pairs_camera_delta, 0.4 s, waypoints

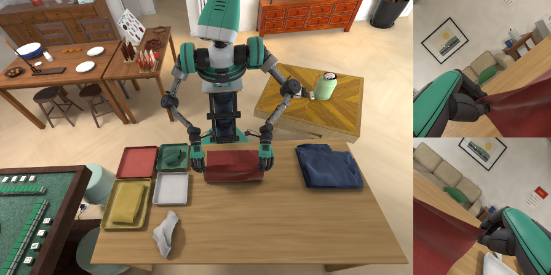R -22 176 1112, 15 93 34, 6 33 -94, 0, tips 14 54 122, 21 65 125, 4 64 125, -12 60 121, -27 62 109. L 292 169 1071, -1 94 34, 19 -34 92, 0, tips 15 -40 125, 23 -51 126, 4 -50 126, -13 -47 121, -28 -49 109. Base. Camera 1108, -9 -61 -79

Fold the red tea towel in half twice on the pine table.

R: position x=+1 y=-26 z=+32 rotation rx=+0.5 ry=+0.0 rz=+0.2 thumb thumb_x=+2 thumb_y=+4 thumb_z=-1 index index_x=+0 index_y=-3 index_z=-1 middle middle_x=+0 middle_y=-1 middle_z=-1 ring ring_x=+0 ring_y=-1 ring_z=+0 little little_x=+0 little_y=+1 little_z=+0 | L: position x=+1 y=-26 z=+32 rotation rx=+1.1 ry=-0.2 rz=-1.0 grip=+1 thumb thumb_x=+2 thumb_y=-21 thumb_z=-8 index index_x=-3 index_y=+13 index_z=-5 middle middle_x=+1 middle_y=+7 middle_z=-4 little little_x=+0 little_y=-1 little_z=+0 | base forward=+0 left=+0 turn_left=+0.0
